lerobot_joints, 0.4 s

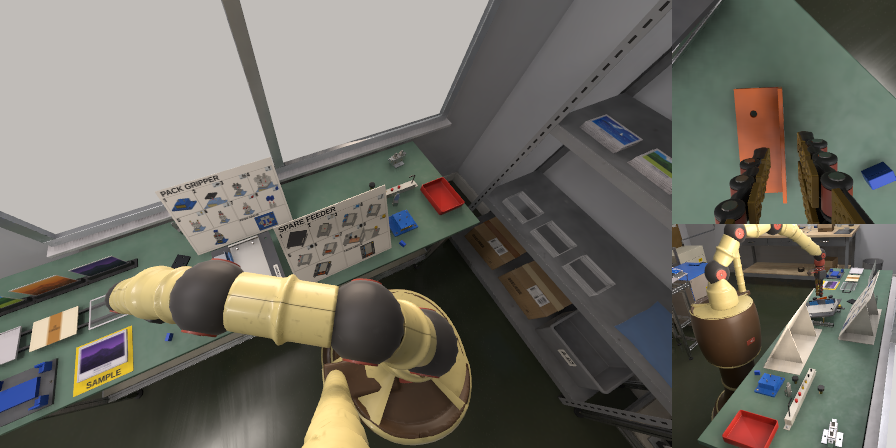R joints -74 39 39 52 0 49 14, 227 688 61, 0 0 -100, -87 50 0, 24. Torso joints 255. Base. Camera 38 192 947, 47 -7 -88, -13 -99 1
{"j1.pos": -73.9, "j2.pos": 39.3, "j3.pos": 39.3, "j4.pos": 52.4, "j5.pos": 0.2, "j6.pos": 48.7, "j7.pos": 13.5, "grip.pos": 18, "t1.pos": 255.0, "forward.pos": 0.0, "left.pos": 0.0, "turn_left.pos": 0.0}

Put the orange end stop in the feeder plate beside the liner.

{"j1.pos": -73.9, "j2.pos": 40.7, "j3.pos": 39.8, "j4.pos": 52.1, "j5.pos": 0.2, "j6.pos": 47.1, "j7.pos": 13.5, "grip.pos": 18, "t1.pos": 255.0, "forward.pos": 0.1, "left.pos": -0.1, "turn_left.pos": 0.0}
